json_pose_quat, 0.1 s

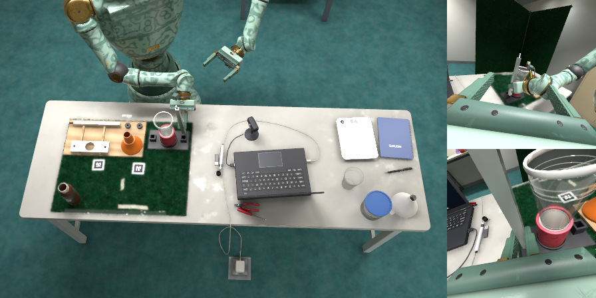R 516 -25 103, 75 -41 -52, -50 -86 -4, 15. L 409 196 255, 37 -93 2, -93 -37 1, 110. Base. Camera 1413 -251 1801, -38 18 -91, 44 90 0
{"right": {"position": [0.516, -0.025, 0.103], "rotation": [0.109, 0.838, -0.238, 0.478], "gripper": 0.015}, "left": {"position": [0.409, 0.196, 0.255], "rotation": [0.402, 0.580, -0.390, 0.591], "gripper": 0.110}, "base": [0.000, 0.000, 0.000]}

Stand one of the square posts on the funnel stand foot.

{"right": {"position": [0.532, -0.032, 0.102], "rotation": [0.110, 0.842, -0.222, 0.480], "gripper": 0.000}}
